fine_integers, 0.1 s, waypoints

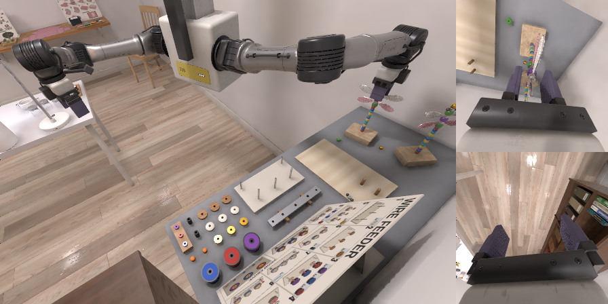R 559 -81 1087, 0 0 -100, 0 100 0, 94. L -123 713 1005, 0 0 -100, -98 19 0, 35. Base. Camera 693 727 1450, -50 -48 -72, -61 79 -10
55927,-8126,108717,4,-31415,0,9400,-12323,71326,100517,20000,-24176,16,3547,0,0,0

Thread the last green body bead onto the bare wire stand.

55920,-8130,108711,10,-31412,6,9400,-12323,71326,104517,19917,-24228,12,3547,44,8,8
